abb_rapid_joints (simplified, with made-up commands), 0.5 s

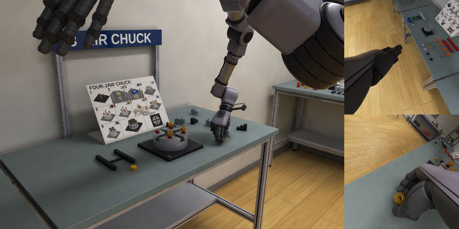R joints -46 33 55 137 -45 -148, -93 -421 867, 0 0 -100, 71 70 0, 32, tips 15 23 124, 23 70 125, 5 69 125, -11 40 66, -27 38 59. L joints 21 46 134 57 -113 81, 447 331 1402, -6 -50 -87, -78 -52 35, 29, tips 55 -104 74, 30 -143 97, 5 -154 102, -20 -144 98, -44 -120 88. Torso joints 768. Base. Camera 452 823 1410, -22 -93 -30, -97 23 1
T_ROB_R: MoveAbsJ [-46.0,33.5,55.3,136.8,-45.5,-147.6], v10, fine, tool0;
T_ROB_R: g_MoveTo 31.8;
T_ROB_R: Set_thumb [14.8,22.6,124.2];
T_ROB_R: Set_index [22.5,69.8,124.9];
T_ROB_R: Set_middle [5.0,68.9,125.2];
T_ROB_R: Set_ring [-11.3,40.1,65.7];
T_ROB_R: Set_little [-27.1,37.6,59.0];
T_ROB_L: MoveAbsJ [21.0,46.3,134.0,57.0,-112.7,81.4], v10, fine, tool0;
T_ROB_L: g_MoveTo 29.4;
T_ROB_L: Set_thumb [55.2,-103.9,74.1];
T_ROB_L: Set_index [30.3,-143.0,96.7];
T_ROB_L: Set_middle [5.0,-153.6,102.1];
T_ROB_L: Set_ring [-20.1,-144.3,97.9];
T_ROB_L: Set_little [-43.8,-119.9,88.3];
Set_torso [768.1];
Set_base [0.0,0.0,0.0];

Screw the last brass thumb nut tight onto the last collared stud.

T_ROB_R: MoveAbsJ [-46.0,33.5,55.4,136.6,-45.3,-147.4], v10, fine, tool0;
T_ROB_R: g_MoveTo 19.4;
T_ROB_R: Set_thumb [14.9,27.2,124.3];
T_ROB_R: Set_index [22.3,64.6,124.9];
T_ROB_R: Set_middle [5.0,62.0,124.8];
T_ROB_R: Set_ring [-11.4,40.1,65.8];
T_ROB_R: Set_little [-27.4,38.0,58.9];
T_ROB_L: MoveAbsJ [21.0,46.3,134.0,57.1,-112.6,81.5], v10, fine, tool0;
T_ROB_L: g_MoveTo 29.1;
T_ROB_L: Set_thumb [55.2,-103.9,74.2];
T_ROB_L: Set_index [30.7,-142.6,97.5];
T_ROB_L: Set_middle [5.0,-153.3,102.3];
T_ROB_L: Set_ring [-19.9,-144.2,98.2];
T_ROB_L: Set_little [-43.8,-122.2,85.0];
